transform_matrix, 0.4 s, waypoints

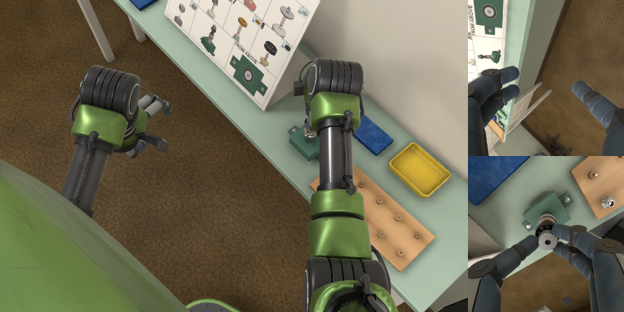R 579 26 1002, 0 0 -100, -79 -61 0, 14, tips 0 -16 145, 12 15 147, -12 14 147. L 393 299 1046, 57 7 -82, -82 10 -56, 60, tips 0 39 146, 12 -38 146, -12 -38 146. Base. Camera 71 -118 1867, 36 26 -89, 48 -88 -6
right matrix: 0.613 -0.790 -0.003 0.579 -0.790 -0.613 -0.003 0.026 0.001 0.004 -1.000 1.002; gripper: 0.014; thumb: 0.000 -0.016 0.145; index: 0.012 0.015 0.147; middle: -0.012 0.014 0.147
left matrix: -0.041 -0.824 0.566 0.393 -0.992 0.100 0.074 0.299 -0.118 -0.558 -0.821 1.046; gripper: 0.060; thumb: 0.000 0.039 0.146; index: 0.012 -0.038 0.146; middle: -0.012 -0.038 0.146
base: 0.000 0.000 0.000

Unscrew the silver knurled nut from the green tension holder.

right matrix: 0.998 -0.066 0.000 0.579 -0.066 -0.998 -0.008 0.026 0.000 0.008 -1.000 1.002; gripper: 0.000; thumb: 0.000 -0.002 0.139; index: 0.012 0.004 0.142; middle: -0.012 0.004 0.142
left matrix: -0.041 -0.823 0.567 0.393 -0.992 0.100 0.074 0.298 -0.118 -0.559 -0.821 1.046; thumb: 0.000 0.040 0.146; index: 0.012 -0.039 0.147; middle: -0.012 -0.039 0.147
